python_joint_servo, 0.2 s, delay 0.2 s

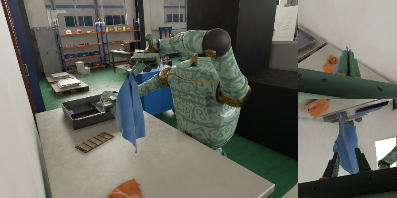R joints 64 45 -47 104 -63 56 104, 528 -66 209, 5 99 -9, -100 5 0, 36. L joints 153 15 -99 109 125 -139 -20, 525 100 428, 84 43 -34, 46 -89 0, 3. Torso joints 212. Base. Camera 849 753 570, -48 -82 -32, -85 52 -7
right.servo_j([1.121, 0.793, -0.817, 1.817, -1.105, 0.971, 1.823])
right.gripper.move(0.036)
left.servo_j([2.678, 0.269, -1.728, 1.904, 2.177, -2.428, -0.349])
left.gripper.move(0.003)
torso.move(0.212)
base.move(0.000, 0.000, 0.000)

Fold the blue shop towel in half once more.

right.servo_j([1.154, 0.777, -0.808, 1.776, -1.087, 1.021, 1.801])
left.servo_j([2.554, 0.386, -1.550, 2.050, 2.043, -2.404, -0.484])
